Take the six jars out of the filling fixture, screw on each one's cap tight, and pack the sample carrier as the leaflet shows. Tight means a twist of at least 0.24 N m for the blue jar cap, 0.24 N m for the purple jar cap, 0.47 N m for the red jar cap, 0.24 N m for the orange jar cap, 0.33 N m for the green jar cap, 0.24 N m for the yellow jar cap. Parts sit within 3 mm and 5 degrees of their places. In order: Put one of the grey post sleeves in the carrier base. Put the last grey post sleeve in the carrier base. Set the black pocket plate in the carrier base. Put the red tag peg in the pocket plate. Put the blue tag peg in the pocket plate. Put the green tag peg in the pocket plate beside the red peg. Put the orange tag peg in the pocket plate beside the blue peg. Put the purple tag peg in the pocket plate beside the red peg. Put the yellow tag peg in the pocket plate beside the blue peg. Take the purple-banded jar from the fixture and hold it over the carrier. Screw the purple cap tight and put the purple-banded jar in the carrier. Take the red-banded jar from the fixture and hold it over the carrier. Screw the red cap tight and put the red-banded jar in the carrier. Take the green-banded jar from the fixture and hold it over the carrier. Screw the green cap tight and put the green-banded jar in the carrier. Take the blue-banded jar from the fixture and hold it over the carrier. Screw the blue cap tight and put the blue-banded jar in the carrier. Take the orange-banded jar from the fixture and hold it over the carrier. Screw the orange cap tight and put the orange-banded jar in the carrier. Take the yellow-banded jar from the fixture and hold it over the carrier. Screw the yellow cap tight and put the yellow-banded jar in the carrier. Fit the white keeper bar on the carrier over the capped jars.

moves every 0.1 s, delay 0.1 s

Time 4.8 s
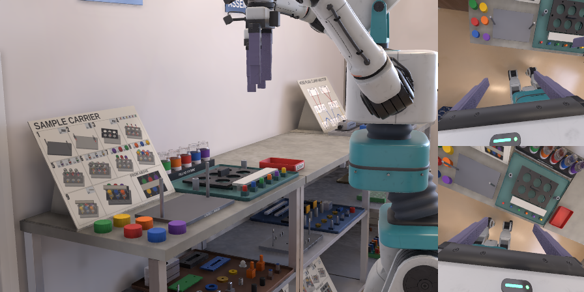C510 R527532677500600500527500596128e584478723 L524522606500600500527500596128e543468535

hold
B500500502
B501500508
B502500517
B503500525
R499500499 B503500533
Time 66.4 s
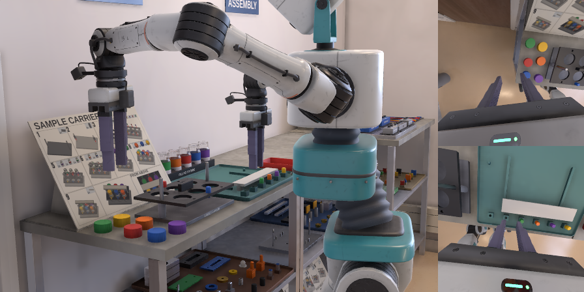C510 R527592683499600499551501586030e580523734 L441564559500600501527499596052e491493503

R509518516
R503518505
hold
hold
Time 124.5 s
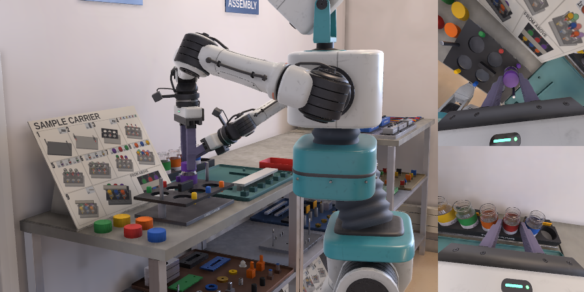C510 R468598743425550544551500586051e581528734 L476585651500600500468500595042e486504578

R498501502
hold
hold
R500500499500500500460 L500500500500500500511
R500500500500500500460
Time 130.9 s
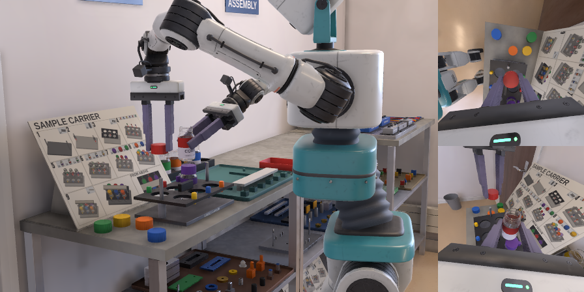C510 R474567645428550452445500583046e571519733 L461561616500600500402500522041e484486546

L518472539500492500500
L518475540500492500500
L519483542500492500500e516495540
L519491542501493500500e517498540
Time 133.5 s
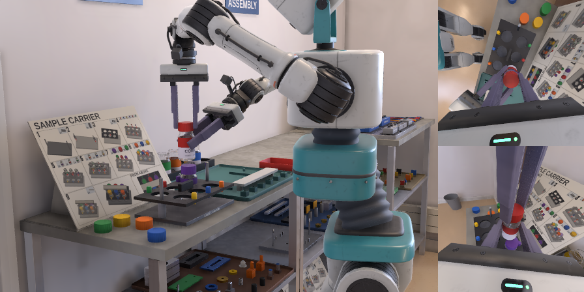C510 R474567645428550452445500583046e571519733 L475556646500600500400500503041e492487573

hold
hold
hold
R500498500500498500500 L500502499499522500500
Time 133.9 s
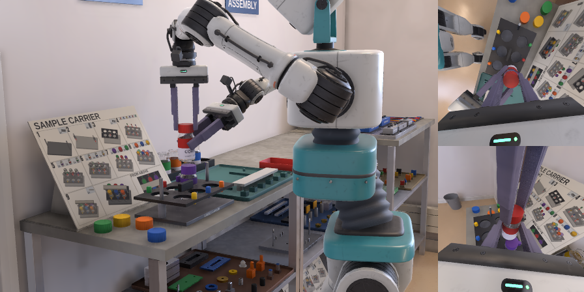C510 R474568645428550452445500583046e571519733 L475557646500600500400500503041e491487572

R500498499500497500500 L500502499499544500500e495508500
R500498500500496500500 L500502500500552500500
R501499500500496500500 L501502500500553500500e495508500
R500499500500496500500 L501502500499553500500
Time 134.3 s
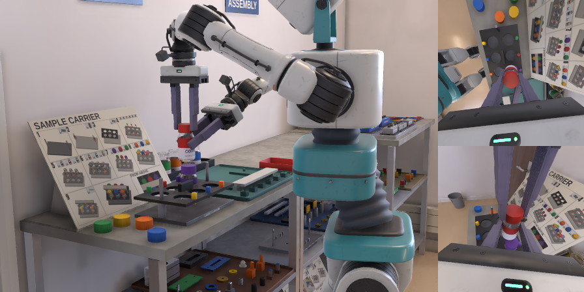C510 R474567645431550448440500580046e571517733 L475557646500600501426500567041e489490572

R500499500499496500500 L500502500499553500500
R500499500500496500500 L500502499500554500500e496507500
R500499500500497500500 L500502499500554500500
R500499500500497500500e499497499 L501501499500553500500
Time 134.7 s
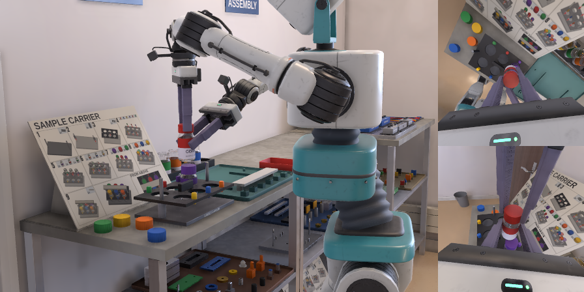C510 R474567645434550445436500577046e571515732 L475557646500600501486499599041e488493572

R500499500499496500500e499498499 L501502499499553500500
R500499500499496500500e502498501 L501502499499553500500
R500499501500497500500e501500500 L501502500499553500500
R500499501500497500500e502502501 L500501499500554500500
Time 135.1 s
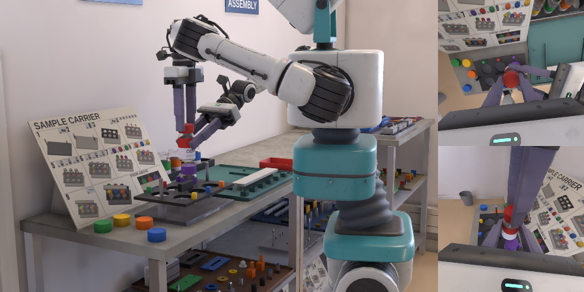C510 R474567645437550441431500573046e571513732 L475557646500600500567500574041e486497572

R500499500499496500500 L500501499499554500500
R500500500499496500500 L500501499499553500500
R500500501500496500500 L501502499499553500500e498506500
R501500501500496500500 L501501499500553500500
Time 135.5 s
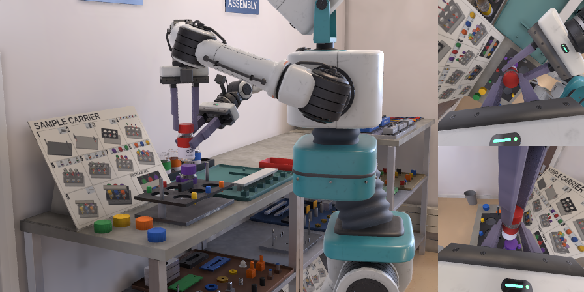C510 R474567645441550437427500568046e571515732 L475557646500600500600500504041e485500572

R500499501500497500500 L500501499499553500500e499505500
R500500501500497500500 L500501499499553500500
R501500501499496500500 L500501499499553500500
R501500501500496500500 L500501499499553500500e500503500
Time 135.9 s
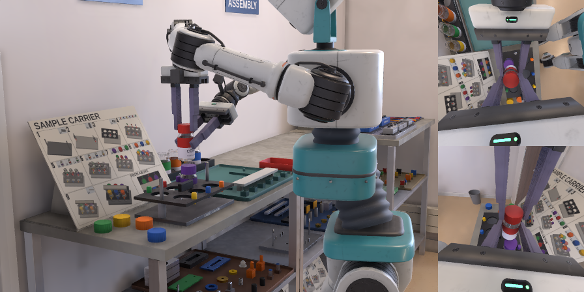C510 R474567645444550434424500565046e571517733 L475557646500600500579500439041e484502572

R501499500500496500500 L500501499500552500500
R500499500500496500500 L500500498500552500500
R500500500500496500500 L499501499499553500500
R501500501499497500500 L500501499499553500500e500502501
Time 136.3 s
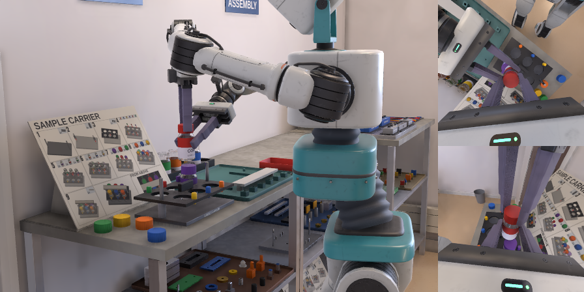C510 R474567645449550431420500560046e570519733 L475557646500600501512501401041e483504572

R501500501500497500500 L500500499500552500500
R500499500500496501500 L500500499500552501500
R500500500500496500500 L499500499500551500500
L500500500499545500500e501501502
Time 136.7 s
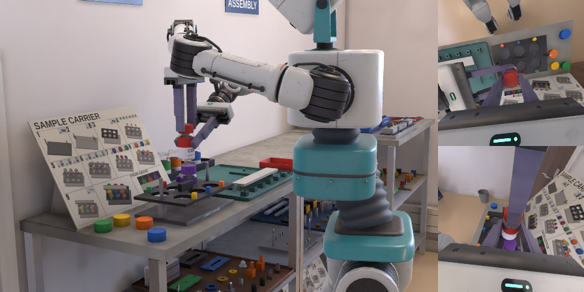C510 R474567644452550428416500555046e569521733 L475557646500600500438500421041e483505573

L500500500500537500500
R501499500500499500500 L501500499500530500500
L501500499500523500500
L501500499499514500500
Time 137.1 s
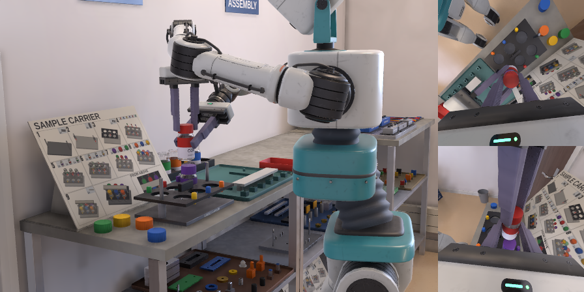C510 R474567645452550428417500556046e569521733 L475557646500600501409500459041e483506573

L501500499499507500500
hold
hold
R500500500500500500500
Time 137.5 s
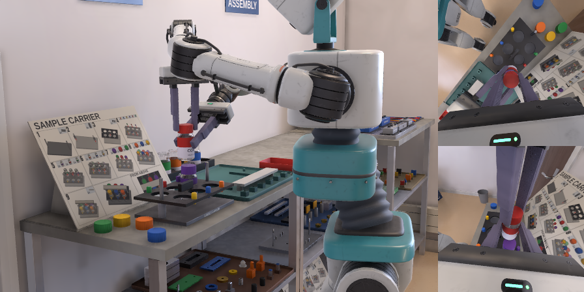C510 R474567645451550428417500556046e569521733 L475557646500600500406500465041e483507573

hold
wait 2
R500500500500498500510
R500500500500498500505
hold
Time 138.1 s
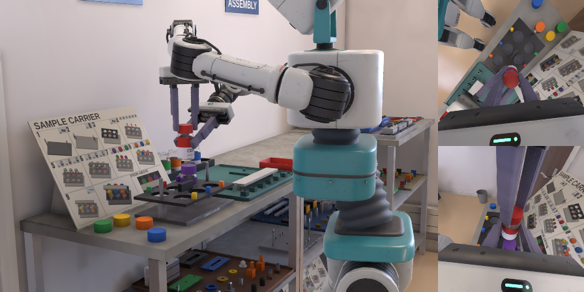C510 R473567645450550429418500557046e569521733 L475557646500600500406500466041e483507573

hold
hold
hold
R502499502
